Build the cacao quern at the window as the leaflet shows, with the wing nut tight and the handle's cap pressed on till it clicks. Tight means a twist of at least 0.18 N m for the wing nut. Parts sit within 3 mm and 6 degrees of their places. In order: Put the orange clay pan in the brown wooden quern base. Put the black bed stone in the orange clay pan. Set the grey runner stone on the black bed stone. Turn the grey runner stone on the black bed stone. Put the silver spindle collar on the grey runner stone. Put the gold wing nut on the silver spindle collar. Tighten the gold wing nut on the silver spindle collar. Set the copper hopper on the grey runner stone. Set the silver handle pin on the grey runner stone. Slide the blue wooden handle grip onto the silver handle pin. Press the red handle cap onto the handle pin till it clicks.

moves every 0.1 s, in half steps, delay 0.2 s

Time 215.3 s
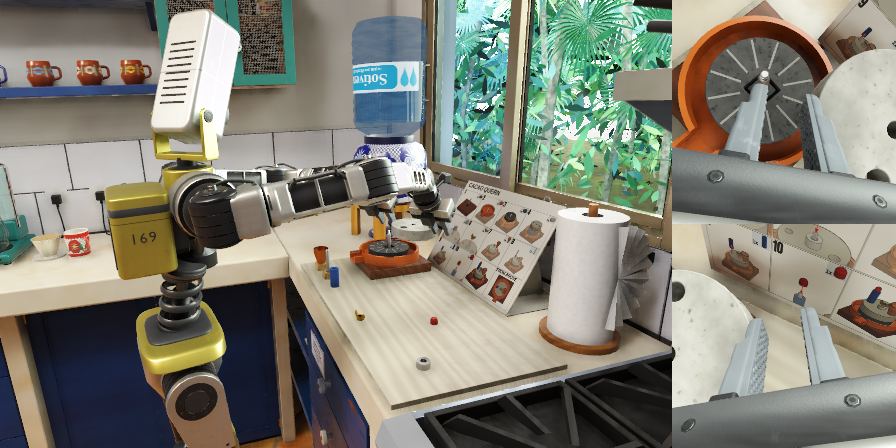C515 R574597558539577550580498440027e518542466 L539595584539576552580500440026e455562588

B500500537
B500500519
hold
R470498517 L522494472
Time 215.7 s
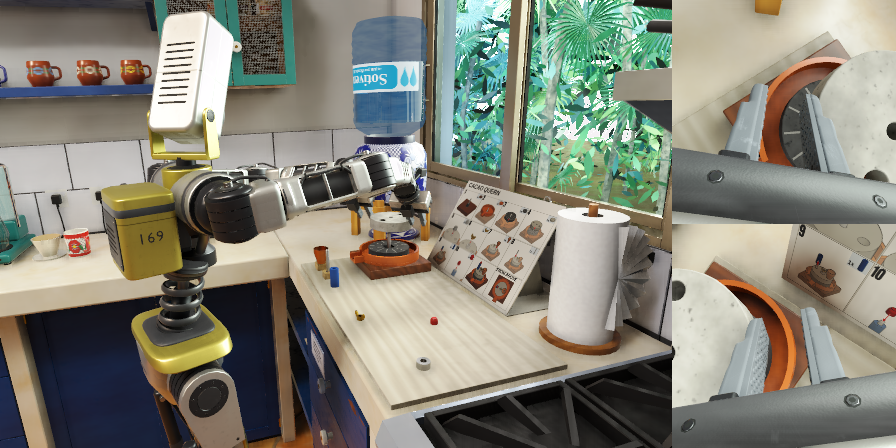C515 R562596580532577555588498452027e519542482 L524594601532576557588499452026e440561593

L521494474
hold
hold
hold
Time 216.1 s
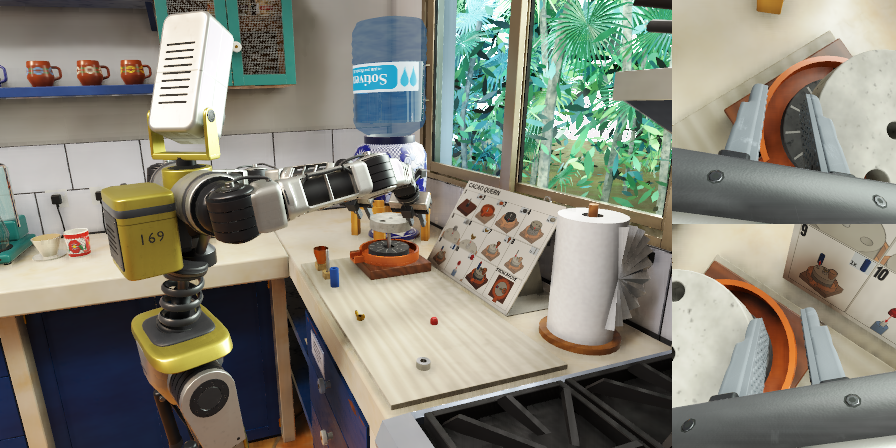C515 R562597579532577555587498452027e520542482 L524595600532576557587500452026e439562593

hold
R466492521 L518488478
R465490524504492504500 L516488479497506490500
R463490525
R463492525504490503500 L515492481496506488500
R464494527 L515494481
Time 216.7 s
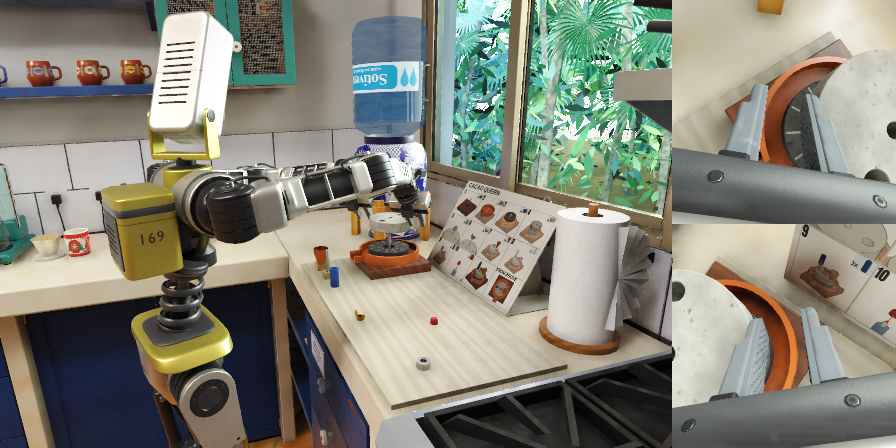C515 R562596580532577555588498452027e519542482 L524595600532576557588499452026e439562593

R464496527504490503500 L515492481495504489500
R463496525 L515492481
R463496525504492503500 L516494483496506488500
R463496525
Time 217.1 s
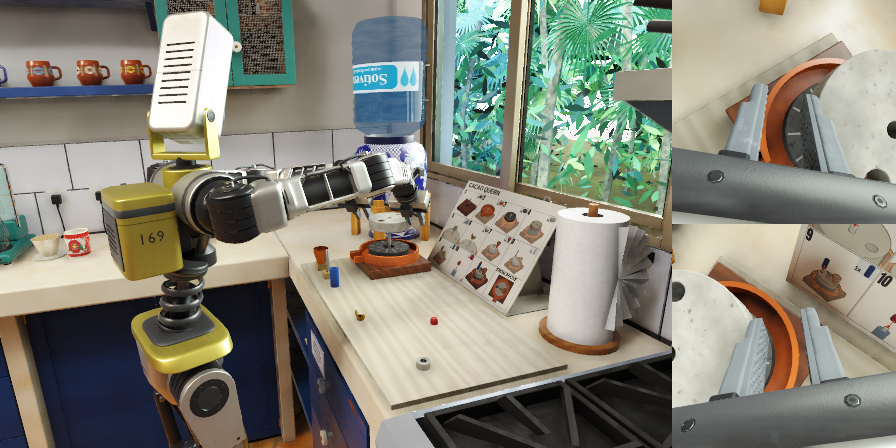C515 R562596581532577555589496454027e519542483 L523596601532576557589497454026e438562594

R463496525503492505500 L517490480496506491500
hold
hold
hold
